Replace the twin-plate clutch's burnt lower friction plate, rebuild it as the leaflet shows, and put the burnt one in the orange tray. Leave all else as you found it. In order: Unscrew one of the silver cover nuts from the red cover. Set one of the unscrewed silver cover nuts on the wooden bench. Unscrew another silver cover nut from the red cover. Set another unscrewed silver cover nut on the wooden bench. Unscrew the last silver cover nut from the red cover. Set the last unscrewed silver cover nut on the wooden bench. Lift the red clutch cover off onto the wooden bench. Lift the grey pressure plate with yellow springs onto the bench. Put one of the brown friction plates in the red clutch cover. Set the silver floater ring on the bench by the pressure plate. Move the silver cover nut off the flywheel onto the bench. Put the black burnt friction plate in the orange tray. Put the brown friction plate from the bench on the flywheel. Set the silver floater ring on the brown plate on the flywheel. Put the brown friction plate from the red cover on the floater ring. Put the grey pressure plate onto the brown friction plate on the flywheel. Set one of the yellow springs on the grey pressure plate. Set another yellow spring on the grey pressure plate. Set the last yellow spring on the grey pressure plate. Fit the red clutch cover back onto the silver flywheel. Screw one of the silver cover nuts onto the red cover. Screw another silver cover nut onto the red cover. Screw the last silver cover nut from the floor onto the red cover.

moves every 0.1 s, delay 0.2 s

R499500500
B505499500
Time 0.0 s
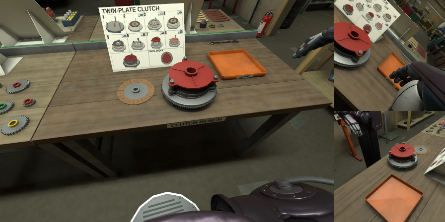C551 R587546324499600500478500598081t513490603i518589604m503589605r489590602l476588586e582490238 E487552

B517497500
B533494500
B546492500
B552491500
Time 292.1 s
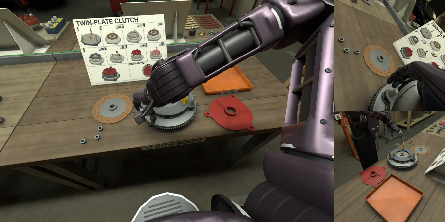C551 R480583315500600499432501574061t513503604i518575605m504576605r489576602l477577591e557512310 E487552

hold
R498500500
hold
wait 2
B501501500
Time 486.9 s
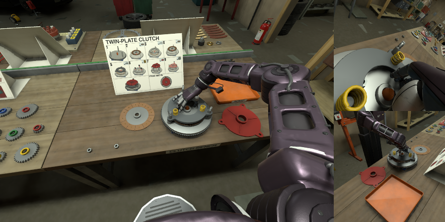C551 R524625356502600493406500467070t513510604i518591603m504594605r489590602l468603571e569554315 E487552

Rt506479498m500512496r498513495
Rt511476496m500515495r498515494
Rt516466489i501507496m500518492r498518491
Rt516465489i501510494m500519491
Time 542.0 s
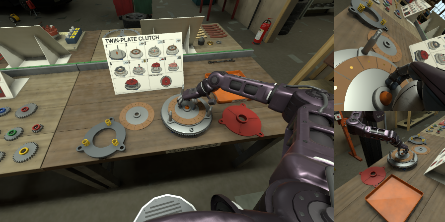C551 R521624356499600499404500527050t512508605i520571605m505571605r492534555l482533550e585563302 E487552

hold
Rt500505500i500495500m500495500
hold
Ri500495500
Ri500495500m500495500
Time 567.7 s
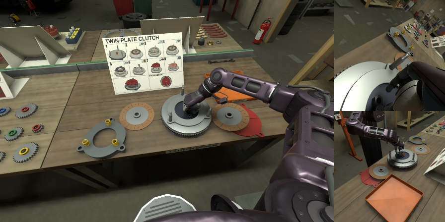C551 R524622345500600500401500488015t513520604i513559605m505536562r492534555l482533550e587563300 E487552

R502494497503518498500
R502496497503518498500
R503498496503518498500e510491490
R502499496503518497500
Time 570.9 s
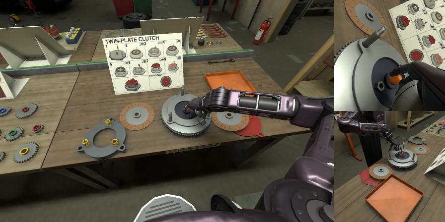C551 R529622342519598506435508576065t513489603i520596601m505536562r491536572l482533550e594561293 E487552

R500508500i501507496r500500502
R499509500i501507496r500500503
R499507499i501506496
R499504499r500500503
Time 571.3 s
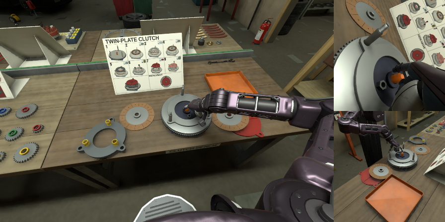C551 R529625342519598506435508576070t513489603i521605596m505536562r491536575l482533550e594562293 E487552

Ri500503497r500500503
Ri500503497
Rr500500503
hold
Rr500501503
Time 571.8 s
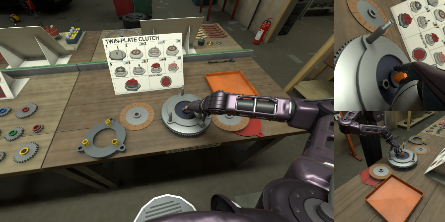C551 R529626342519598506435508576070t513489603i521607595m505536562r491536582l482533550e594563293 E487552

Rr500501503
hold
Rr500500502
Rr500501502
Rr500501502
Rr500501503
hold
Rr500500502
Rr500498501
Rr500503503
Rr500504504
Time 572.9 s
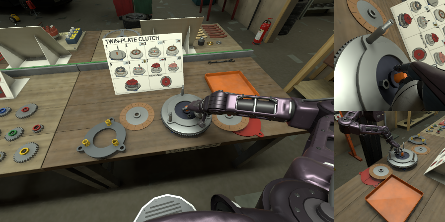C551 R529626342519598506435508576070t513489603i521607595m505536562r491537588l482533550e594563293 E487552

Rr500505504
hold
Rr499502503
hold
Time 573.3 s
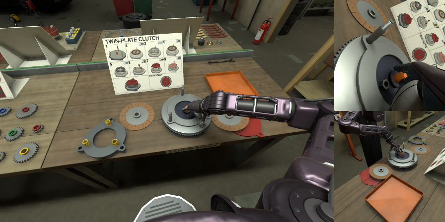C551 R529626342519598506435508576071t513489603i521607594m505536562r490543593l482533550e594563293 E487552

Rr500502502
Rr500502502
Rr500502502
Ri500503497r500501502
Rr500501502
Rr500502502
Rr500502502
Ri501507494r499504504
R499501499
R499502499i501507494
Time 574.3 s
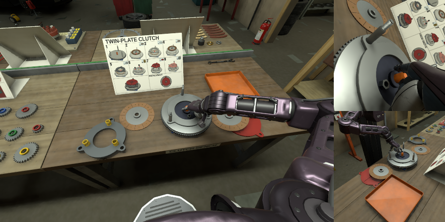C551 R529626342519598506435508576071t513489603i521608594m505536562r490547599l482533550e594563293 E487552

Ri501506494
Ri501506493
Ri501506493
Ri501506493
Ri500505493
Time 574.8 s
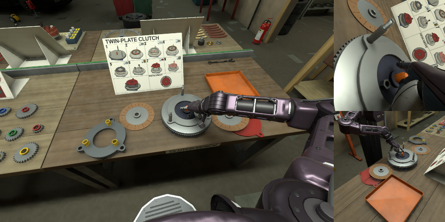C551 R529627342519598506435508576075t513489603i522617586m505536562r489550602l482533550e594563293 E487552

R499502500i500504495
R499504500
R499505499
R499505499
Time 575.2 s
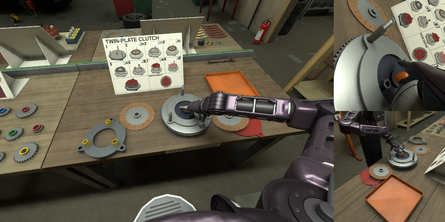C551 R529627342519598506435508576077t513489603i522620582m505536562r489550602l482533550e594563293 E487552

R500505499
R500504499
R500503499
hold
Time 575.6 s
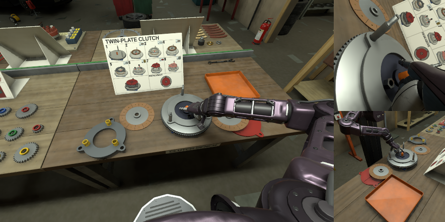C551 R529630342519598506435508576077t513489603i522620582m505536562r489550602l482533550e593564293 E487552

hold
Rr501501500
hold
R500500499
R501500497
R502500496
R503499495r499500500
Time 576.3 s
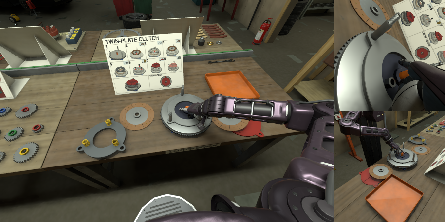C551 R529630342519598506435508576077t513489603i522621582m505536562r490551602l482533550e594564293 E487552

R503499495r499499500
R503498495r499497499
R503498495r500494498
R503499495r501489496
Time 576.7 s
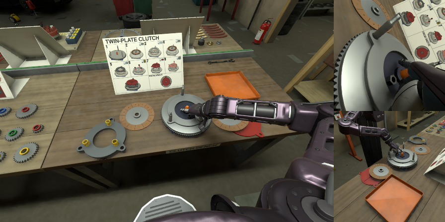C551 R530630340519598506435508576077t513489603i522621582m505536562r489554603l482533550e595564291 E487552

R502499496
hold
hold
Rt500512502
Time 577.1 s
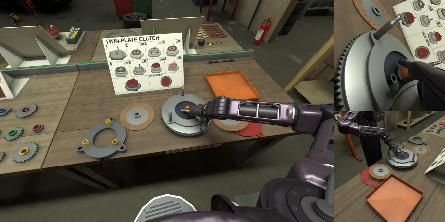C551 R531629339519598506435508575077t513489603i522621581m505536562r488555603l482533550e596563290 E487552

Rt499523502
Rt499535501
Rt500528499
Rt501518499i500501499
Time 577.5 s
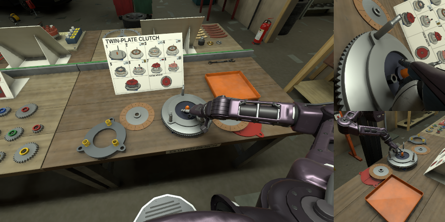C551 R531629339519598506434508575055t512511606i522621581m505536562r488555603l482533550e596563290 E487552

Rt502524496
Rt503532491
Rt504538487
Rt505540483i500499500
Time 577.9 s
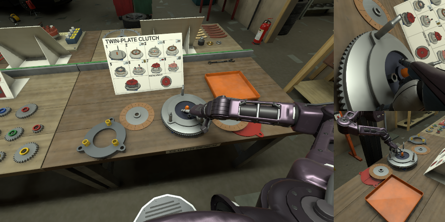C551 R532629339519598506434508575047t512520606i522622580m505536562r488559604l482533550e596563290 E487552

Rt505540482
Rt505540479i500499500
hold
hold
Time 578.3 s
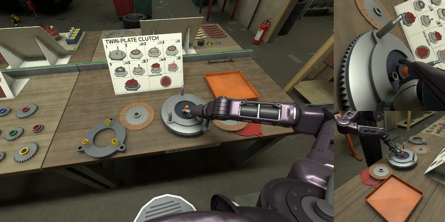C551 R532629339519598506434508575041t513525606i522620581m505536562r487563604l482533550e596563290 E487552

R498500502
R498499501
R498499501499502500500
R498498502498502499500
R497497503
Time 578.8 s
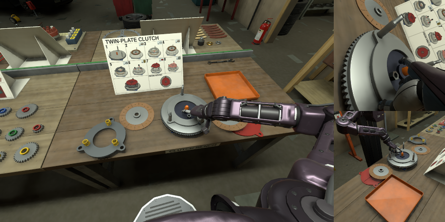C551 R532629338519598506434508575039t513527605i522620581m505536562r487565605l482533550e596563290 E487552

R497496503498501499500
R497496503498501499500
R497495503
R496495503500502499500
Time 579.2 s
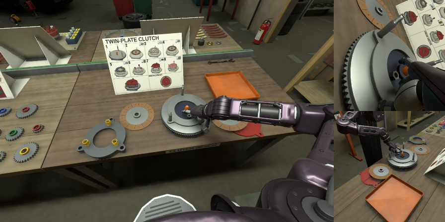C551 R532629338521598503434511575038t514528605i522620581m505536562r487566605l482533550e596563290 E487552

R496494503500502499500
hold
hold
hold
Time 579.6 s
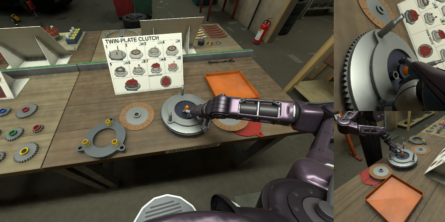C551 R532628337522597502435514575037t514529604i522620581m505536562r487567605l482533550e595562291 E487552

R497495502
R498495501
hold
R497495502500501500500
R497494502
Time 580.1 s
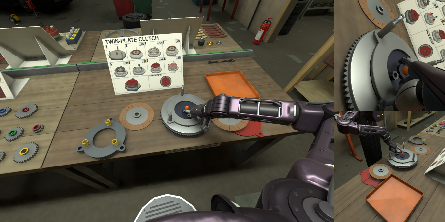C551 R532628337522597502435514574035t514531604i522620581m505536562r487568605l482533550e595562290 E487552

R497494503500502500500
R499500501499502499500t511518487
R499499501
Rt506505496
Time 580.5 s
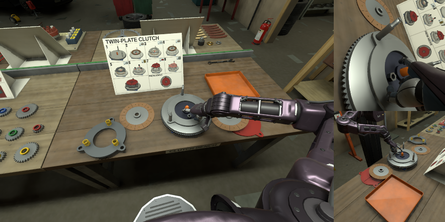C551 R532627338523597501435514575011t517556590i522620581m505540561r489545600l482533550e595562291 E487552

Rt501502498
hold
hold
R497498503501500501500
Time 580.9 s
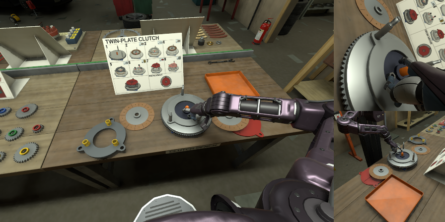C551 R532626338523597501436515575003t525562585i522620581m505537562r490544599l482533550e595562291 E487552

R494496507503500502500e499497503
R492495509504500503500
R492496508504500503500
R495498505502500502500
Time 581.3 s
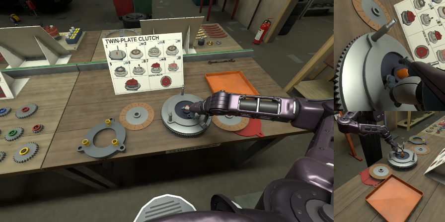C551 R530625340521598504435511576003t525563585i522620581m505536562r490544599l482533550e594561292 E487552

hold
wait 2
Rt496497504r500507503
Rt489477516
Rt491471517
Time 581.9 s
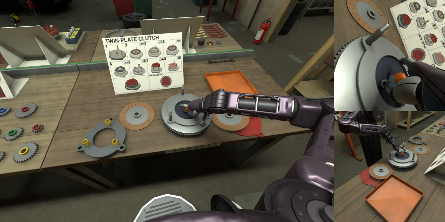C551 R529624342519598506435508576003t524563585i522620581m505536562r490544599l482533550e594561293 E487552

Rt494469514
R499499499t497460508
Rt498457502
Rt498466498
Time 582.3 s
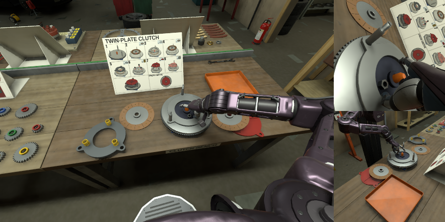C551 R529624342519598506435508576034t515532604i522620581m505536562r490551602l482533550e594561293 E487552

Rt499479496
Rt499491498
hold
Rt500499500
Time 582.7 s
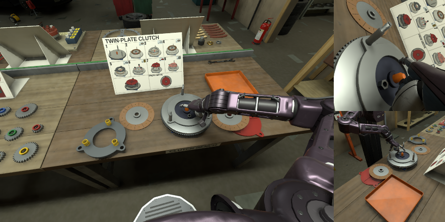C551 R529624342519598506435508576072t513493604i522620581m505536562r490551602l482533550e594561293 E487552

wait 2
R499502500
R499504501
R498505501
R498504501
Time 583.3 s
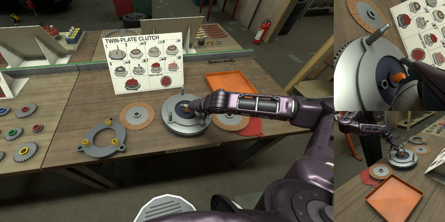C551 R529625342519598506435508576076t513490603i522620581m505536562r490551602l482533550e594561293 E487552

hold
hold
R499500499
hold
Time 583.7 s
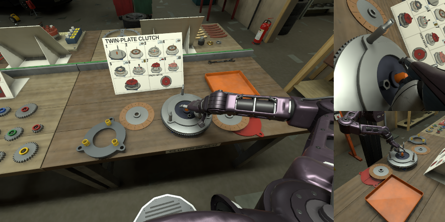C551 R529626342519598506435508576076t513490603i522620581m505536562r490551602l482533550e593562293 E487552

hold
R500503499
R500506498
R500508498
R500507498
R501504498
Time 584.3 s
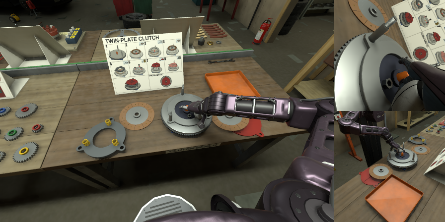C551 R529628342519598506435508576076t513490603i522620581m505536562r490551602l482533550e593563293 E487552

R503502496
R503500495
R503500495
R504500495r500497499
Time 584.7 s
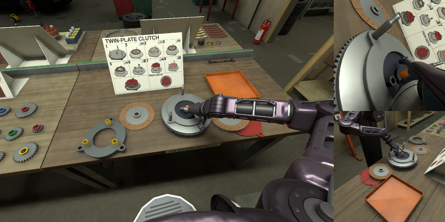C551 R530629341519598506435508576076t513490603i522620581m505536562r489552603l482533550e594563292 E487552

R505500495500500500500r500494498
R505500494r501490497
R505499494r501488496
hold
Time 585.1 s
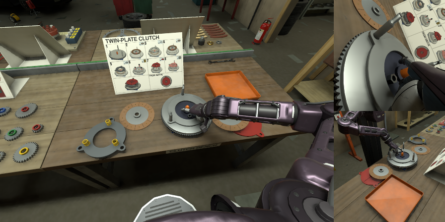C551 R532629339519598506435507575076t513490603i522620581m505536562r489556604l482533550e596562290 E487552

R503500496
hold
hold
R503500496r501488496
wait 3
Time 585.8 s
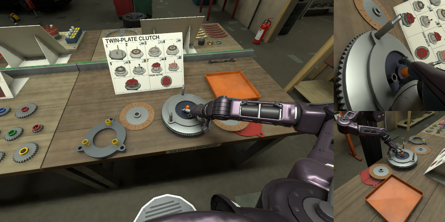C551 R532629338518598506434507575076t513490603i522620581m505536562r488559604l482533550e597562289 E487552

R503500497
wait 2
Rt499510501
Rt498517502
Rt499531502
Rt500531499
Rt502531495
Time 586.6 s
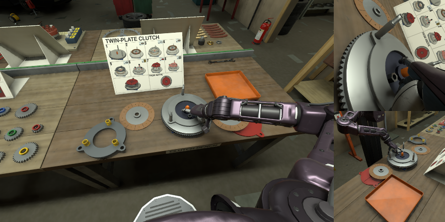C551 R532629338518598506434507575067t512499605i522620581m505536562r488560604l482533550e597562289 E487552

Rt504529492
Rt504531488
Rt504531487
Rt502529487r502481496
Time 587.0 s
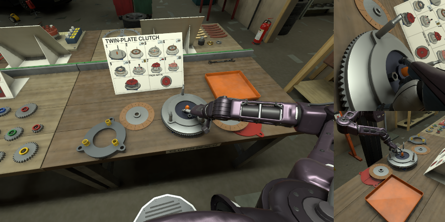C551 R532629338519598506434508575044t512522605i522620581m505536562r488562604l482533550e597562289 E487552

Rt502527488
Rt501527489
hold
hold
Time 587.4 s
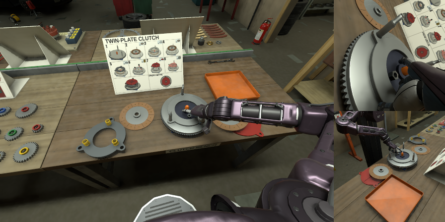C551 R532629338519598507434507575041t512525605i522620581m505536562r488565604l482533550e597562289 E487552

R499500501
R499499501
hold
R499498501
hold
R498497502
hold
R499496502
R499496501499501499500
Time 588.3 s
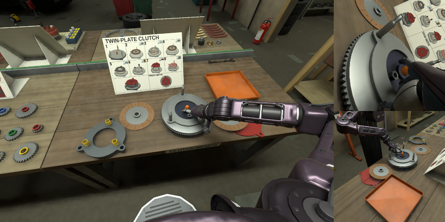C551 R532629338519598506434508575040t512526605i522620581m505536562r488566605l482533550e596562289 E487552

R499495501
R498496502
hold
hold
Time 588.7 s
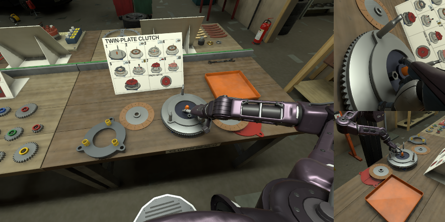C551 R532628338519598505434509575040t512526605i522620581m505536562r488566605l482533550e596562289 E487552

Rt507525490
Rt508525490
Rt508525490
Rt505524490
Rt503524490
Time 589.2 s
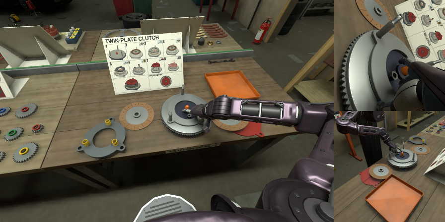C551 R532628338520598505434509575040t516526605i522620581m505536562r489566605l482533550e596562290 E487552

R498496501t501524490
hold
R499496501
hold
R498496501
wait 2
R497499502501502501500
R497502503502502501500
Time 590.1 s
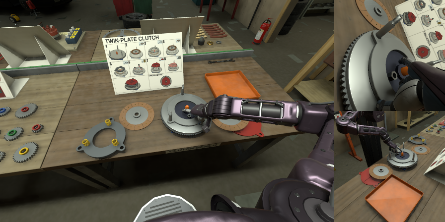C551 R532628338520598504434510575039t516527605i522620581m505536562r489566605l482533550e596561290 E487552

R497503503503501501500
R498505502502501502500
R498506502502501502500
hold
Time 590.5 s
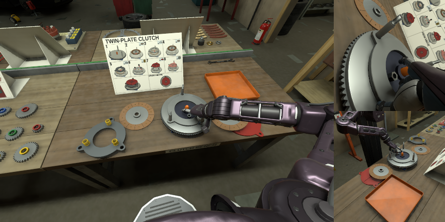C551 R532629339518598507434507575041t515525605i522620581m505536562r488564605l482533550e596562290 E487552

hold
Rt500526490
Rt499526490
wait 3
Rt501527489
hold
hold
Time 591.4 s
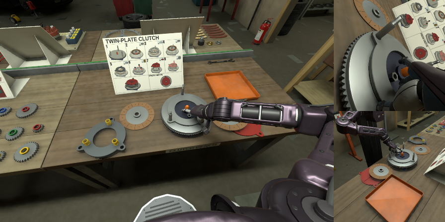C551 R532629339517598508434505575041t514525605i522620581m505536562r488564605l482533550e596563290 E487552

Rt497518495
Rt498520495
hold
Rr502483496
Rt499522493
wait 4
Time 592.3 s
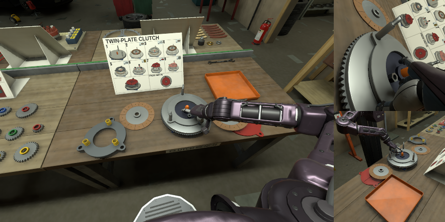C551 R532629339517598508435505575043t514523606i522620581m505536562r488563605l482533550e596563290 E487552

R498505503
R496505504
R495504505499501500500
R495504506
R496504505499500499500
R497503504
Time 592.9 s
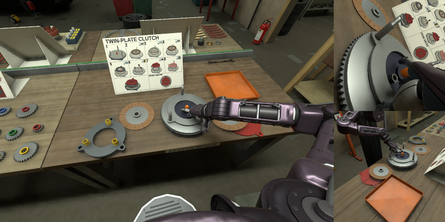C551 R530629340517598507435506576046t513520606i522620581m505536562r488560605l482533550e595563291 E487552

hold
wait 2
R497502503
R497501503
R497500503
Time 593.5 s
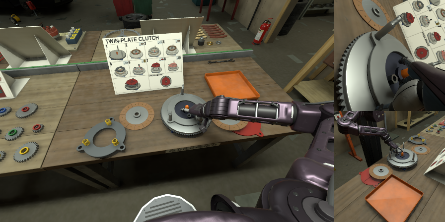C551 R530629340518598506435507576047t513519606i522620581m505536562r488558605l482533550e595563292 E487552

R497499503
R497499503
R497498503
hold
R497498503
R497497503
hold
R497496503
R497496503500500500500
hold
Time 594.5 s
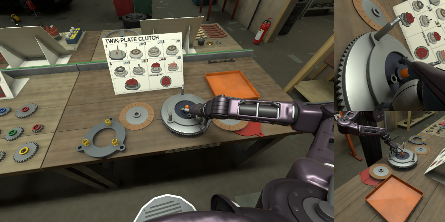C551 R530628339518598506435508576047t514519606i522620581m505536562r488559605l482533550e595563291 E487552

hold
hold
R497496502500500499500
hold
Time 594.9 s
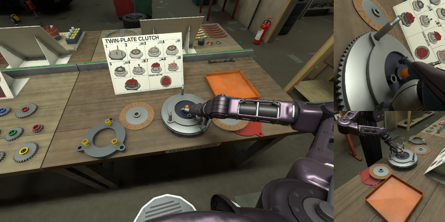C551 R530628339518598505435508576047t514519606i522620581m505536562r488559605l482533550e595562291 E487552

R496495503499500498500
hold
hold
hold
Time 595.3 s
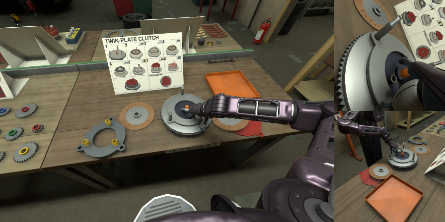C551 R530628339520598503435511575047t514519606i522620581m505536562r488559605l482533550e594562292 E487552

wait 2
R496495503500501499500
hold
R497495504
R497495504
R497494503500500500500
